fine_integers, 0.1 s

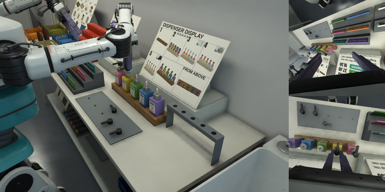R 573 -155 993, 0 0 -100, 31 95 0, 23. L 540 174 1090, 21 -60 -77, 41 77 -48, 128. Base. Camera -177 -895 1445, 66 55 -51, 64 -77 0
57343,-15467,99318,4912,31013,-51,2266,53972,17366,109009,4854,26346,-8267,12800,0,0,0

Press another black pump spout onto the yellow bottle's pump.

57343,-15468,98918,4914,31011,-49,14,53968,17366,109017,4854,26344,-8265,12800,-8,13,0
